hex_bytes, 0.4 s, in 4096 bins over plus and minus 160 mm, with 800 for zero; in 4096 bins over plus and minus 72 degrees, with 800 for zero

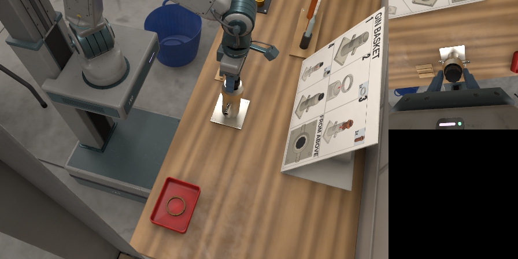R 76 728 566, 0 100 0, -36 0 -93, 48. Camera 889, -4 87 49, 100 4 0

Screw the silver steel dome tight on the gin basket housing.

8047FA80280480326C8F4
